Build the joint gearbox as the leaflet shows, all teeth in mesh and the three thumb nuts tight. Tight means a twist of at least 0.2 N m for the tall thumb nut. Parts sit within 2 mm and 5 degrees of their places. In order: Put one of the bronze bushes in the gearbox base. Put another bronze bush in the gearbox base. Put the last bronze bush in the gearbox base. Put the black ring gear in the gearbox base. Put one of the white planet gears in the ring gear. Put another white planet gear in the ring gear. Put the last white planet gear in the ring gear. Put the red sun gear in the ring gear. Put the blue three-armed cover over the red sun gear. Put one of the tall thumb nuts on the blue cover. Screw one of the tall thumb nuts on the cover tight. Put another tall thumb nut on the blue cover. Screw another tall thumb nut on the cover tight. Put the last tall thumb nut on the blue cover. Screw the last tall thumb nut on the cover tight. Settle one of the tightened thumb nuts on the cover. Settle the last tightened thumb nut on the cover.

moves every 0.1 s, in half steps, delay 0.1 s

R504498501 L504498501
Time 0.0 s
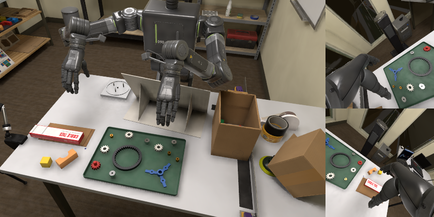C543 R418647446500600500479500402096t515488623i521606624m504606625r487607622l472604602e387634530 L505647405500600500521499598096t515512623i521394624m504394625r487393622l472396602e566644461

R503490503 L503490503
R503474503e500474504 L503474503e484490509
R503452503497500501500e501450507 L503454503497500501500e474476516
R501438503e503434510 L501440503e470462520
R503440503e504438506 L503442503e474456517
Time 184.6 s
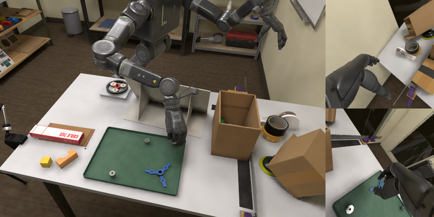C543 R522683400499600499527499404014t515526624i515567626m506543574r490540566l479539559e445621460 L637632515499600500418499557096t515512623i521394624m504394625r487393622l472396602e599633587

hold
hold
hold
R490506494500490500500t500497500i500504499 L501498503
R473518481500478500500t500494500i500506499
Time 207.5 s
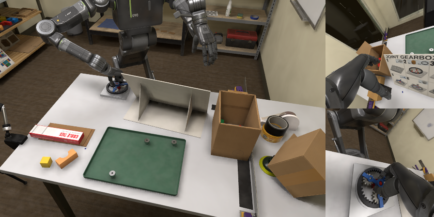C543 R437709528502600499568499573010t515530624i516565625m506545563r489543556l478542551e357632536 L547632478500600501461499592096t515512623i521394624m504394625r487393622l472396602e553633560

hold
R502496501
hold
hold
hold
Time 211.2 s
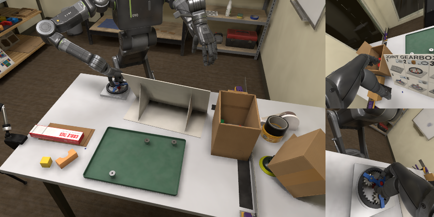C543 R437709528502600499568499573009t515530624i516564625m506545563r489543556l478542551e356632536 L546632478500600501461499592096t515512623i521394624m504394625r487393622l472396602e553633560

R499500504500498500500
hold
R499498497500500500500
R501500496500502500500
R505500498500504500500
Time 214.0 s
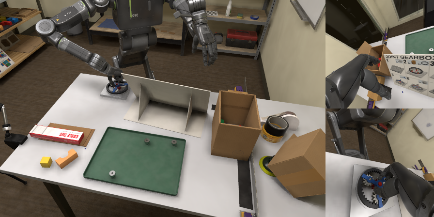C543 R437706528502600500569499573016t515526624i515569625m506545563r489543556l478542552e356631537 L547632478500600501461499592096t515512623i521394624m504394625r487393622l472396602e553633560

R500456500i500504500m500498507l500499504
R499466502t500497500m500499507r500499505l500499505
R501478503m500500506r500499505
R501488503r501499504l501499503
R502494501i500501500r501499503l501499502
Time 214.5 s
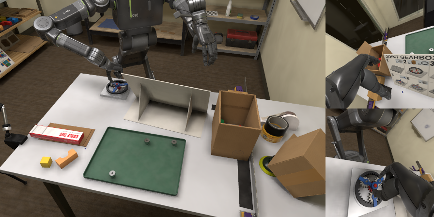C543 R437699528502600500569499573024t515519624i515573625m506543573r490541564l478540558e354628537 L547632478500600501461499592096t515512623i521394624m504394625r487393622l472396602e553633560

hold
Rm500500501
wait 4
R501500503
hold
hold
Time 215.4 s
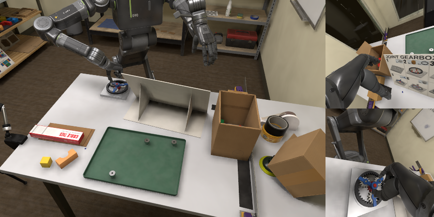C543 R437699528502600500569499573024t515519624i515574625m506543574r490540566l479539559e354628537 L547632478500600501461499592096t515512623i521394624m504394625r487393622l472396602e553633560

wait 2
Rt500497500i500504501m500500504
Rt500487501i502515502m499505522
Rt500477501i504521501m498527543
Rt500475499i506524498m499552543
Rt500482497i506517497m500554525
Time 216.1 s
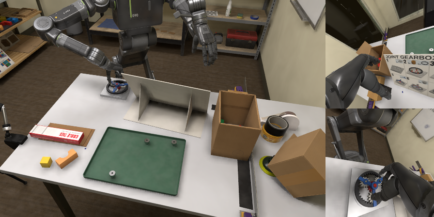C543 R437699528502600500569499573071t515497625i519597626m504570619r490540566l479539559e354628537 L547632478500600501461499592096t515512623i521394624m504394625r487393622l472396602e553633560

Rm502532506
Rm502515499
hold
hold
hold
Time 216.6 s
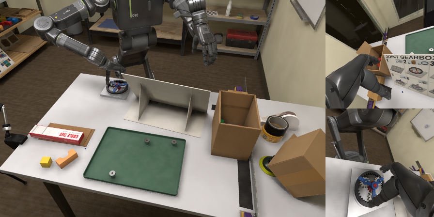C543 R437699528502600500569499573096t515488623i523606624m507606625r490540566l479539559e354628537 L547632478500600501461499592096t515512623i521394624m504394625r487393622l472396602e553633560

R499496502e498500499 L501506503e493510497
Re496506500 L501516503e490524494
Re494514500 L501528503e486540492
Re494520500 L501534503e487546490
Re494522500 L501536503e487550488
Re494522500 L501534503e490548487
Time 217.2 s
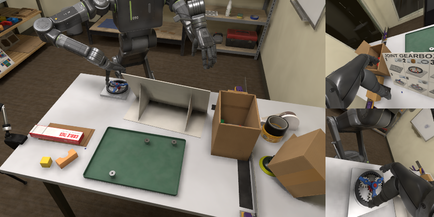C543 R436699528502600500569499573096t515488623i523606624m507606625r490540566l479539559e353632537 L547638478500600501461499592096t515512623i521394624m504394625r487393622l472396602e551642559

R501498503e494520498 L501530503e490544487
Re496516499 L501520503e489534489
R501500503 L500510504e488522493
L500500504e489508496
hold
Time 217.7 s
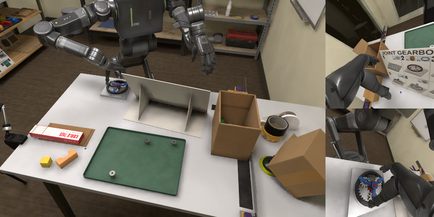C543 R437699528502600500569499573096t515488623i523606624m507606625r490540566l479539559e352635537 L547644478500600501461499592096t515512623i521394624m504394625r487393622l472396602e548649556

hold
hold
R501498503
hold
R501492503
R501474498500502500500
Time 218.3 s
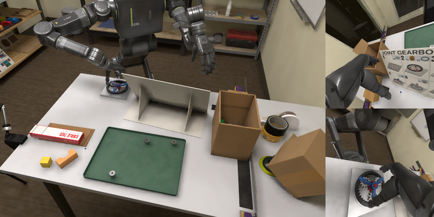C543 R437699528502600500569499573096t515488623i523606624m507606625r490540566l479539559e352635537 L547644478500600501461499592096t515512623i521394624m504394625r487393622l472396602e548649557

R502456486500508500500
R499454448499524502500
R496464408499540502500
R491480371500552500500
R490490358500556500500
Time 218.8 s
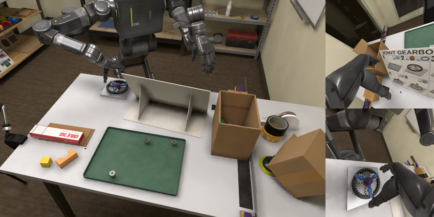C543 R436691516501600500580499559096t515488623i523606624m507606625r490540566l479539559e352633536 L547644478500600501461499592096t515512623i521394624m504394625r487393622l472396602e548649557

R488496353500558500500
R488496353499558502500
R488496353499558502500
R490496358499558502500e536514463
R491498371497552501500e536510465
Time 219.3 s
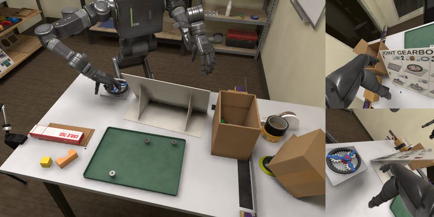C543 R433691481501600500599499516096t515488623i523606624m507606625r490540566l479539559e359637530 L547644478500600501461499592096t515512623i521394624m504394625r487393622l472396602e548649557

R492498396497542501500
R496498440497526501500
R499498476
R501498498
hold
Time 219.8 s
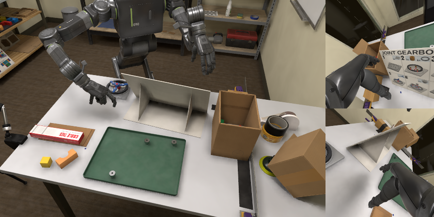C543 R431691463500600500600500491096t515488623i523606624m507606625r490540566l479539559e363638526 L547644478500600501461499592096t515512623i521394624m504394625r487393622l472396602e548650557

hold
B501499503
B508496514
B519491532
B528487547
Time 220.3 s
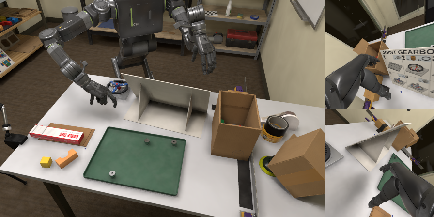C543 R435690461500600499600500494096t515488623i523606624m507606625r490540566l479539559e367638518 L550643479500600500458500591096t515512623i521394624m504394625r487393622l472396602e550649556

B531485553
B529486548
B520491533
hold
hold
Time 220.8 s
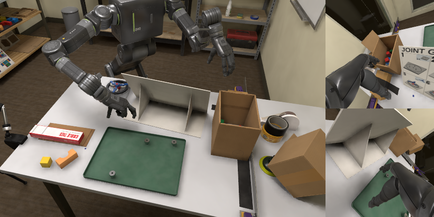C543 R459692441500600500600500509096t515488623i523606624m507606625r490540566l479539559e380638492 L570644476499600501445499583096t515512623i521394624m504394625r487393622l472396602e557650556

hold
hold
hold
hold
hold
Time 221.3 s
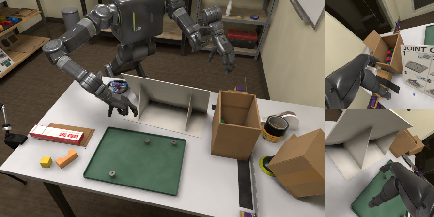C543 R458691443500600499600500509096t515488623i523606624m507606625r490540566l479539559e380638492 L569644478500600501445499584096t515512623i521394624m504394625r487393622l472396602e557649555

hold
hold
hold
hold
hold
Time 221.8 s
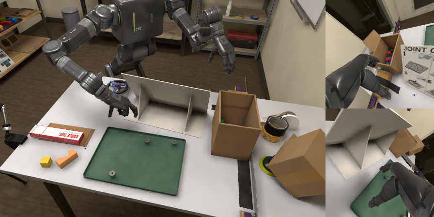C543 R458691443500600499600500509096t515488623i523606624m507606625r490540566l479539559e380638493 L569644478500600501445499583096t515512623i521394624m504394625r487393622l472396602e557650556

hold
R516500491500502500500t500510501i500491501m500494500
R536504480500504500500t500515501i500486501m500488500
R566512460500508500500t500515501i501486501m500487501
R587518444500510500500t500512500i501488500m500487500
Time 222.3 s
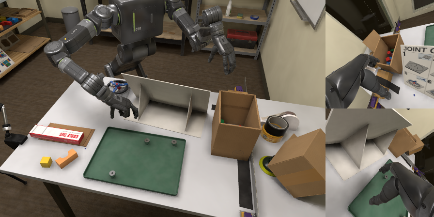C543 R462692440500600500600500507080t515500624i523594625m507597625r490540566l479539559e387640489 L569643478500600500445499584096t515512623i521394624m504394625r487393622l472396602e557649555

R604526434498512499500t500513500i500488500m500488500
R607528433498512499500t500513500i500489500m500488500
R589538445497510501500t500512500i500488500m500488500
R562546463497508501500t500508500i500495500m500489500
R533544481t500502500i500495500m500495500
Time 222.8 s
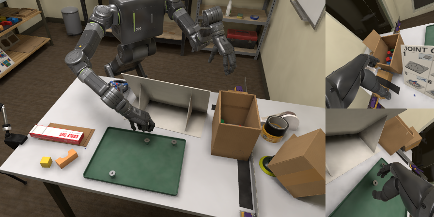C543 R485699425500600500600500499042t515519624i524575626m507577625r490540566l479539559e413646482 L570644478500600501445499583096t515512623i521394624m504394625r487393622l472396602e557650555

R514534493498504499500t500498500i500498500m500499500
R501518498t501505499i500494499m500497499r500500499
R499508502t500501500i500499500m500498500r499500500
Rt500504500i500498500m500497500
Rt500499500i500501500m500500501r500500501
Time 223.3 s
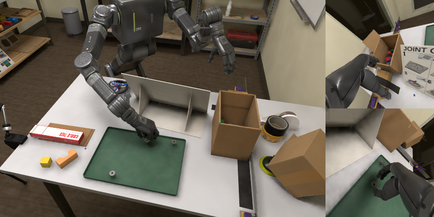C543 R487706423500600500600500496034t515522624i524571625m506572625r490540566l479539559e417648483 L569644478500600501445499584096t515512623i521394624m504394625r487393622l472396602e557650555

R501498503i500501500
Rt500499500m500501500
hold
R501502503
R499510504
R499518504e509502499
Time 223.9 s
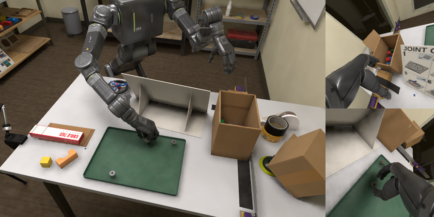C543 R487707423500600500600500497035t515522624i524572625m507572625r490540566l479539559e417649483 L569644478500600501445499584096t515512623i521394624m504394625r487393622l472396602e557649555

R499522502e511502500
R501522503
R500520504
R500516504
R501508503
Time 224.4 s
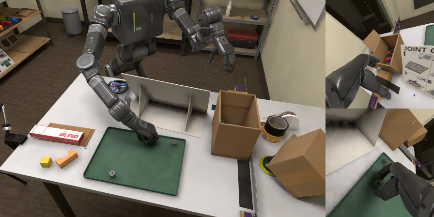C543 R487713424500600500600500497035t515522624i524572625m507572625r490540566l479539559e418650483 L569644478499600501445499584096t515512623i521394624m504394625r487393622l472396602e557649556

R501502503
R501498503
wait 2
Rt500505500i500495500m500495500
R501498503499498502500t500510500
Rt500504500i500495500m500495500
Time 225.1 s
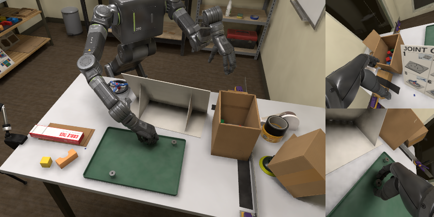C543 R487714424500600500600500497026t515527624i524568625m506568625r490540566l479539559e419650483 L569644478500600501445499584096t515512623i521394624m504394625r487393622l472396602e557649556

Rt500504500i500495500m500495500
Rt500501500i500497500m500497500
Rt501509498i499496499m500496498r500500499
Rt502519494i498492497m499492496r500500497l500500498
Rt502526490i498488496m499489495
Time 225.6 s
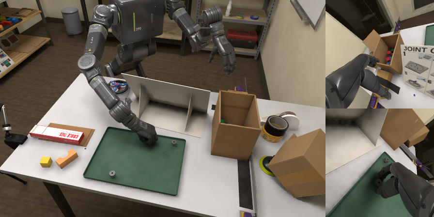C543 R487714424500600499600500497017t516531624i523564625m506564624r490540565l479539559e420650483 L569644478500600501445499584096t515512623i521394624m504394625r487393622l472396602e557649556

Rt502523491r500500497l501500497
Rt502522492i499488496r500500497
Rt502520493r500500497l501500498
Rm500490496r500500497l500500498
Rt502518494i498490497m500491497r500500497l500500498
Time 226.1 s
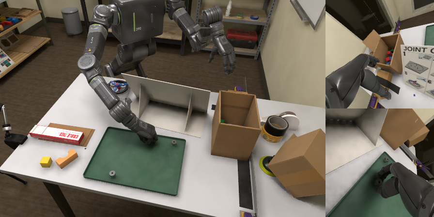C543 R487714423500600499600500497015t515533623i524563625m506563624r490540560l480539555e419650483 L569644478500600501445499584096t515512623i521394624m504394625r487393622l472396602e557649556

R501494503t503517494l500500498
Rt502516495i498491497m500492497r500501498l500501498
Rt502515495r500501498
Rm500493497l500501499
R499496504i498492498r499501499l500501499
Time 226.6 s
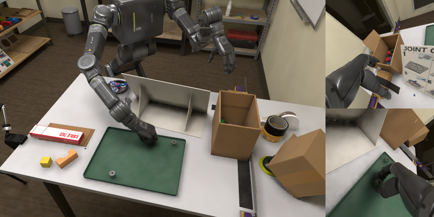C543 R488713423500600499600500497016t515532624i524563625m506563625r490541557l479540552e420650483 L569644478500600501445499584096t515512623i521394624m504394625r487393622l472396602e557649556

Rt502515496
R499488504r500501499l500501499
R501470503
R501446503498496499500
R501420503500494500500t502513496i499492498m500494498r500501499
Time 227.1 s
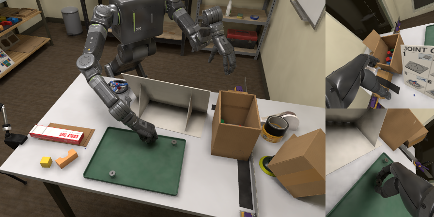C543 R487709423500600499600500498016t515532624i523564625m506563625r490542556l479542551e418648483 L569644478499600501445499584096t515512623i521394624m504394625r487393622l472396602e557649556

R488406508500486500500t502512496i499493498
R468400520500474500500m500495498
R436422535500458500500t501511497
R412456547500444500500
R402482551503440499500e445488508
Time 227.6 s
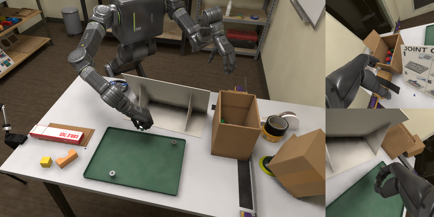C543 R477691428500600498597500523017t515531624i523563625m506563625r490543556l479542551e408642482 L569644478499600501445499584096t515512623i521394624m504394625r487393622l472396602e557649556

R410494548503444499500
R435496534502460501500
R468496520502478501500
hold
R500498504
